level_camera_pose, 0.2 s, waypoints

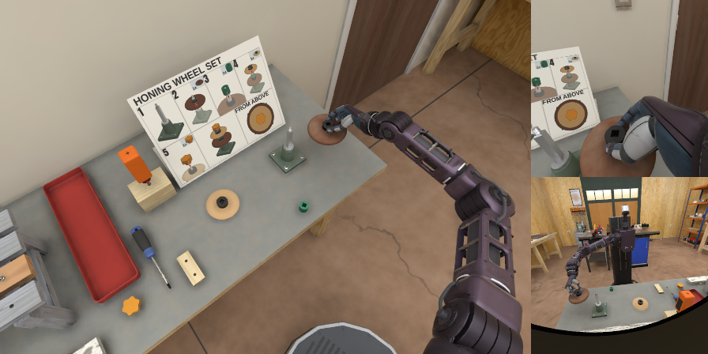R 186 718 592, -75 66 1, 2 1 100, 16, tips 13 20 104, 12 60 105, 5 38 53, -8 35 47, -18 35 43. Base. Camera 846, -1 87 50, 100 1 0
R546679398425566501502501600016t500500500i500500500m500500500r500500500l500500500 B500500500

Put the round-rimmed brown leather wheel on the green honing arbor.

R541668398425566488485501599001t504531488i506468486r499501499
